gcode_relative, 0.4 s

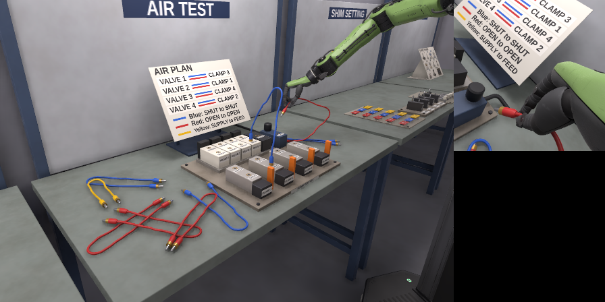R 400 -595 1014, 23 -4 -97, 80 -56 21, 0, tips 21 41 125, 21 59 127, 6 34 91, -10 40 108. Base. Camera 1030 623 1361, -25 -88 -39, -96 27 0

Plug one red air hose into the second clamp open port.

G91 G1 X4.5 Y-0.6 Z5.2 A-4.1 B2.9 C11.4 S0.0
